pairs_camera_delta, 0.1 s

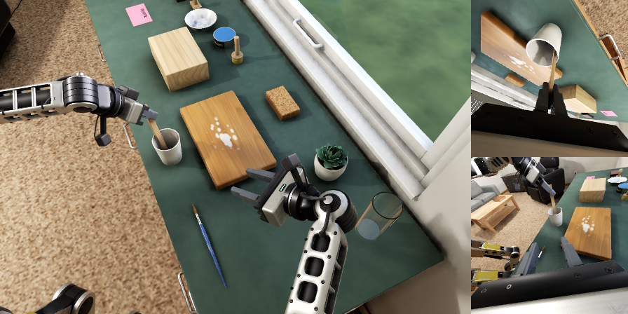R 20 54 723, -72 -19 67, 58 -69 43, 44. L -216 -109 875, 44 8 89, -80 -41 43, 6. Camera 829, -3 -54 -84

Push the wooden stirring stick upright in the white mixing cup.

R: position x=+0 y=+0 z=+0 | L: position x=+0 y=+0 z=+0 grip=-2
